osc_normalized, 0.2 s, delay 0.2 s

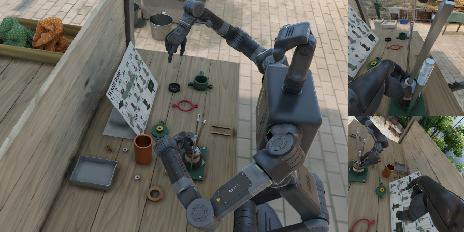R 449 -306 1102, 4 8 -100, 52 85 9, 44, tips 15 7 125, 15 87 125, 6 43 74, -10 40 66, -22 39 59. L 314 4 863, -60 -16 -78, -25 97 0, 9, tips 13 -30 124, 16 -64 125, 7 -45 63, -10 -43 56, -22 -42 51. Base. Camera 317 951 2000, 7 -70 -71, -99 -15 6

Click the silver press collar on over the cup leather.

[0.000, 0.000, 0.000, 0.000, 0.000, 0.000, 0.09, 0.000, 0.000, 0.000, 0.000, 0.000, 0.000, 0.000, 0.000, 0.000, 0.000, 0.000, 0.000, 0.000, 0.000, 0.000, 0.000, 0.000, 0.017, 0.000, 0.000, 0.000, 1.00, 0.000, 0.000, 0.000, 0.000, 0.000, 0.000, 0.000, 0.000, 0.000, 0.000, 0.000, 0.000, 0.000, 0.000, 0.000, 0.000, 0.000, 0.000]
